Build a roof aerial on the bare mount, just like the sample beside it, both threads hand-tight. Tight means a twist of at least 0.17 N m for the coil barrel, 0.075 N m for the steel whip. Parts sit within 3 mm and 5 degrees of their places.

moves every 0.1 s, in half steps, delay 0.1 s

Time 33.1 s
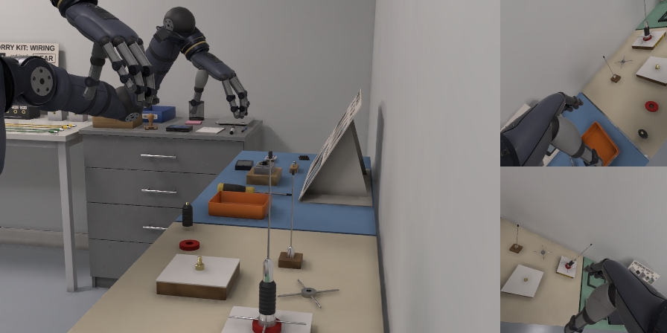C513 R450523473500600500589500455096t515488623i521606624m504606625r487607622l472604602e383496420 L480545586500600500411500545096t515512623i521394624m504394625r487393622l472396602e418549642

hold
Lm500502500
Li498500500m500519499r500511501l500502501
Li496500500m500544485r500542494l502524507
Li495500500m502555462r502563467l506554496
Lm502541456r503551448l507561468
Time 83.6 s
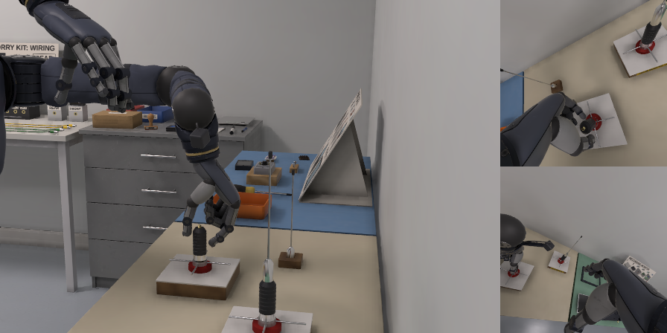C513 R444523460500600500589500455096t515488623i521606624m504606625r487607622l472604602e373499410 L479588499459591490412458479020t516478624i515429625m507456574r490460566l479461559e460531578

L497498505500410500500
L495500504501434502500
L497500503501464502500
hold
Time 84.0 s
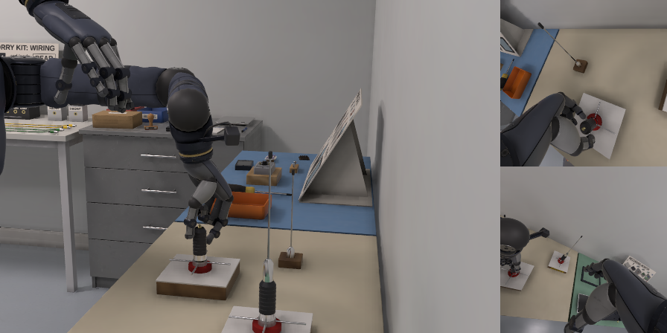C513 R444523460500600500589500455096t515488623i521606624m504606625r487607622l472604602e373499410 L478588499471591469438458434020t516478624i515429625m507456574r490460566l479461559e460531576

hold
hold
Lt499495500i500504501
hold
Lt499495500i500505500
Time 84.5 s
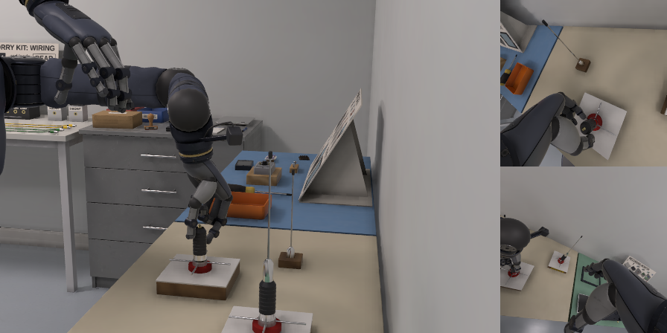C513 R444523460500600500589500455096t515488623i521606624m504606625r487607622l472604602e373499410 L479588499472591469440458432018t515476625i515431626m507456574r490460566l479461559e460532576

Lt500500499i500507500
Lt500501500i500507500
Lt501496499i501503499
Lt501488498i501508497m500500498r500500499l500500499
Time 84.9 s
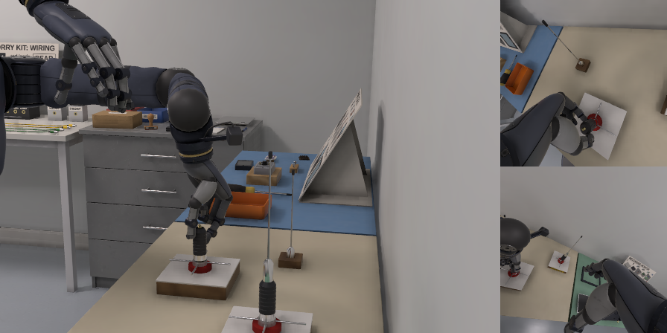C513 R444523460500600500589500455096t515488623i521606624m504606625r487607622l472604602e373499410 L479588499472591469440458432015t515476624i515436626m507456574r490460566l479461559e460532576

Lt501481495i502513495m500500497r500500497l500500497
L500500497500512500500t502480495i503516495l501500497
L503500497500534500500m500500497r500500497
L505500496500564500500m500500497r500500497l501499498
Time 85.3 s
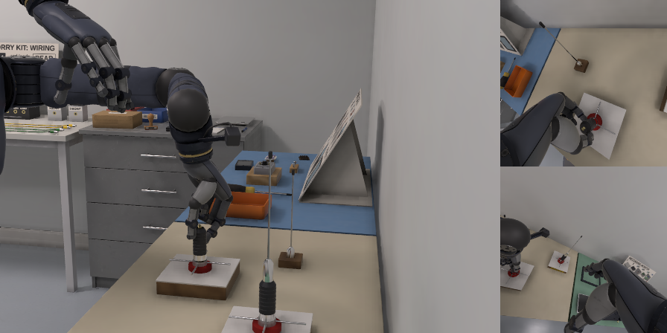C513 R444523460500600500589500455096t515488623i521606624m504606625r487607622l472604602e373499410 L478588499469591471435458437012t515473624i515436625m507456571r490460563l479461557e460532576

L504500492498590501500m500500497l500500498e500490510
L504500489498606501500t501482495m500500497r500500497l500500498
L503500487498612501500m500500497l500500498
L500500487498614501500m500500497r500499497l500499498
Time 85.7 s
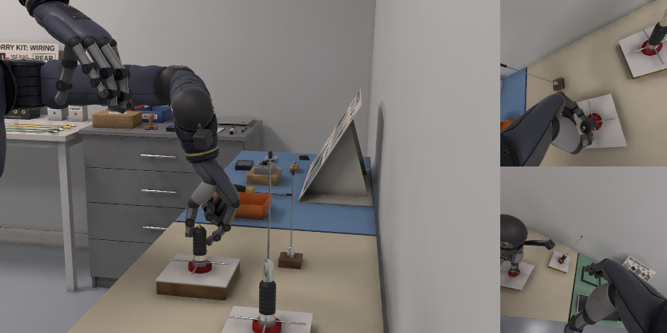C513 R444523460500600500589500455096t515488623i521606624m504606625r487607622l472604602e373500410 L479588498458591497410458492012t515473624i516436625m507456568r490460560l479461554e460530577

L495500488500614500500e500500500
L494500489500614500500t503483495m500500497l500499498e500498497
L491500489498614501500r499499498e501504492
L488500492498612501500e501508489
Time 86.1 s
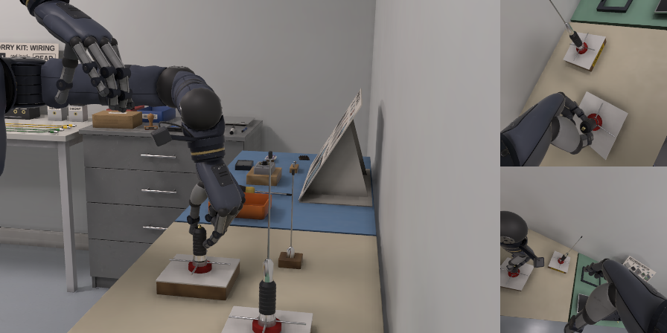C513 R444523460500600500589500455096t515488623i521606624m504606625r487607622l472604602e373499410 L479588498470591530435458563012t515473624i516436625m507456564r490459557l479459552e460531577

L488500495500612500500e500510490
L486500496500614500500t503482495m500499499r500498499l500499499e500508487
L486500499501614502500e500508482
L486500502501614502500e501510479
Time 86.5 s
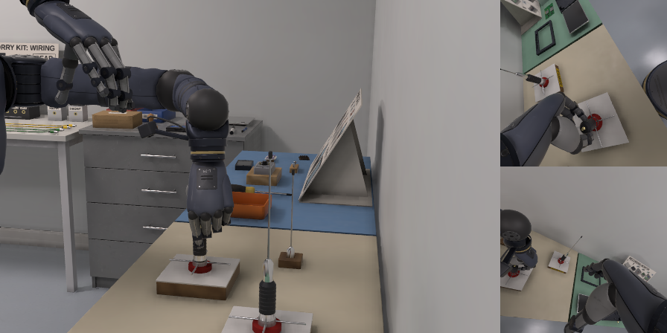C513 R444524460500600500589500455096t515488623i521606624m504606625r487607622l472604602e373499410 L478588497502591542503458591012t515473624i516436625m507455563r490457556l478459551e460532575

L485500504501614502500e501508479
L485500507503614500500e501502479
L486500509503612500500e500498482
L491500510503612500500
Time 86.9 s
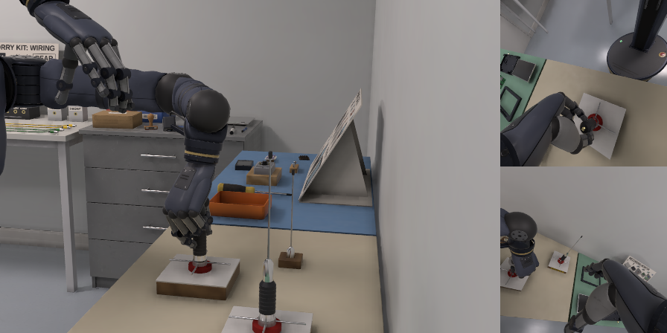C513 R444523460500600500589500455096t515488623i521606624m504606625r487607622l472604602e373499410 L477588497533591526570458558013t515473624i516436625m507455562r490457556l478458550e460534572

L492500512503614500500
L495500512503614500500
L497500513502614499500e500492497
L500500513502612499500e500490503
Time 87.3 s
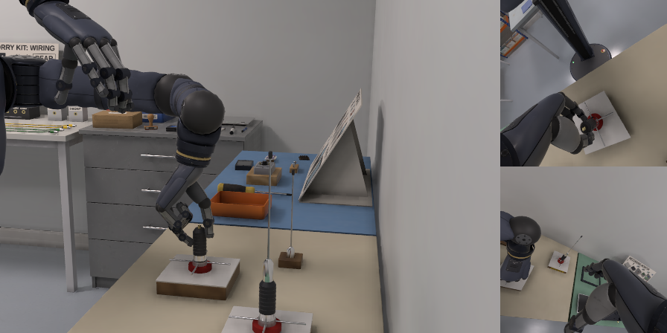C513 R444523459500600500589500455096t515488623i521606624m504606625r487607622l472604602e373499410 L477588498541591492590458486013t517473625i516437625m507455562r490457556l478458550e460534569

L503500513502612499500e501488504
L505500512502602499500t500485496i501513496
L505500509502582499500t500483495i502514495
L504500505502552499500t500482495i502515495
